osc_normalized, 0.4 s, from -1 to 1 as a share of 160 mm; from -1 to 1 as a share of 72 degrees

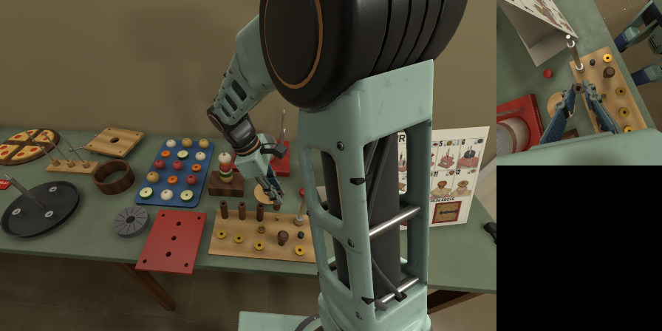R 389 85 120, -7 -46 -89, -99 14 0, 20. Base. Head 4 46. Camera 0 141 637, 69 5 -72, 7 -100 0

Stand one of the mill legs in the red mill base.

[0.507, 0.179, 0.270, -0.001, -0.002, 0.395, 0.86, 0.000, 0.000, 0.000, 0.000, 0.000]
